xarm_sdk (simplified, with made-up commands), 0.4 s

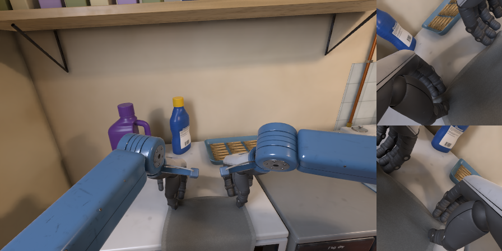R 650 100 23, 0 -1 -100, 99 14 0, 27, tips 21 41 177, 30 89 178, 5 89 178, -18 89 173, -39 91 155. L 662 291 21, -1 1 -100, -95 30 1, 21, tips 21 -46 175, 30 -88 177, 5 -89 177, -17 -87 173, -40 -89 155. Camera 206 256 471, 92 -4 -39, -6 -100 -6
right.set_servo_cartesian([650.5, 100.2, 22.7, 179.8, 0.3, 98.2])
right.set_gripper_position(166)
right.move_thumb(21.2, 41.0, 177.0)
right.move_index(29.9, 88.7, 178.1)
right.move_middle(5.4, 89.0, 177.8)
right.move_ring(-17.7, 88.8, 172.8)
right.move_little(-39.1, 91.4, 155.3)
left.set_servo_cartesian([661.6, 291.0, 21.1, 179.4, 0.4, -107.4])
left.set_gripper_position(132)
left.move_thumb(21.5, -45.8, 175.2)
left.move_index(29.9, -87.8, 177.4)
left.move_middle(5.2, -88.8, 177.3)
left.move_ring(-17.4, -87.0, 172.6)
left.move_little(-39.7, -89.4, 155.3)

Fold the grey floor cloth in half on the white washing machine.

right.set_servo_cartesian([651.5, 100.0, 19.0, 179.5, 0.4, 98.2])
right.set_gripper_position(0)
right.move_thumb(22.5, 60.4, 172.3)
right.move_index(29.4, 78.2, 175.8)
right.move_middle(5.7, 82.6, 175.8)
right.move_ring(-17.7, 81.7, 172.8)
right.move_little(-39.2, 84.3, 155.3)
left.set_servo_cartesian([661.8, 291.3, 18.5, 179.7, 0.4, -107.4])
left.set_gripper_position(0)
left.move_thumb(23.0, -64.2, 170.6)
left.move_index(29.1, -77.7, 175.1)
left.move_middle(6.0, -82.4, 176.0)
left.move_ring(-17.4, -83.7, 172.6)
left.move_little(-38.6, -86.3, 155.3)
